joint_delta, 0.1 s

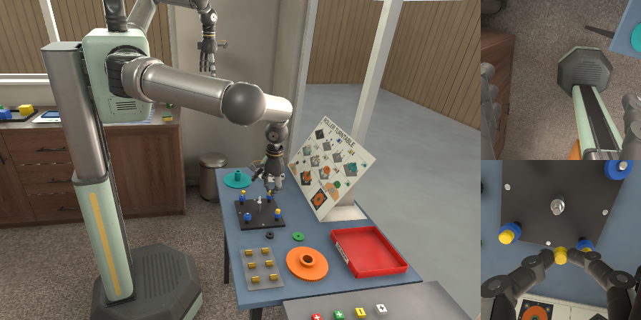R joints 88 52 -107 100 -72 -5 40, 506 -305 99, 1 0 -100, -14 99 0, 11, tips 0 -15 145, 23 91 139, 0 13 146, -23 89 140. L joints 152 48 -129 123 -79 38 -115, 421 269 416, 0 0 -100, 0 -100 0, 126, tips 0 76 145, 23 -74 147, 0 -74 147, -23 -74 147. Torso joints 805. Base. Camera 91 -1064 696, 31 82 -48, 94 -34 4

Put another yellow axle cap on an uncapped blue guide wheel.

R517579496597481490420489t500506498i500494504m500490496r500500500 L499500500500500500500500 B500500500
